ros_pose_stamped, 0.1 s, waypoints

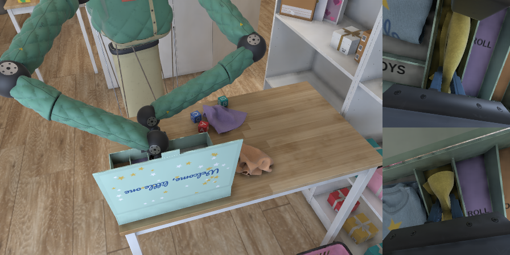R 831 -187 27, 22 -4 -97, -19 -98 0, 19. L 689 -165 26, 22 -4 -97, -15 -99 0, 18. Base. Camera 1492 -335 962, -67 28 -68, 42 91 -4
right_pose: {position: {x: 0.8307, y: -0.1868, z: 0.0272}, orientation: {x: 0.989, y: -0.095, z: 0.113, w: 0.011}}
right_gripper: {position: 0.0193}
left_pose: {position: {x: 0.6893, y: -0.1652, z: 0.0256}, orientation: {x: 0.991, y: -0.075, z: 0.113, w: 0.010}}
left_gripper: {position: 0.0182}
base: {forward: 0.0000, left: 0.0000, turn_left: 0.000}

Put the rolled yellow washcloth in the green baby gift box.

right_pose: {position: {x: 0.8302, y: -0.1877, z: 0.0226}, orientation: {x: 0.989, y: -0.096, z: 0.113, w: 0.011}}
right_gripper: {position: 0.0171}
left_pose: {position: {x: 0.6887, y: -0.1647, z: 0.0212}, orientation: {x: 0.991, y: -0.075, z: 0.112, w: 0.010}}
left_gripper: {position: 0.0172}
base: {forward: 0.0000, left: 0.0001, turn_left: 0.000}
